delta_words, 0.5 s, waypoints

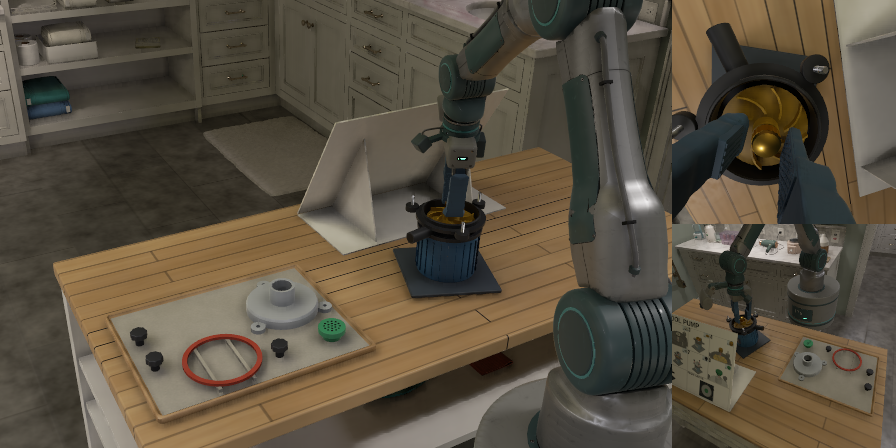R 227 655 1299, 1 99 14, 2 -14 99, 33. Camera 805, 1 48 88, 100 -2 0

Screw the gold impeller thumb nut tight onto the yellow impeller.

R left 16 down 1 near 9 ccw 69
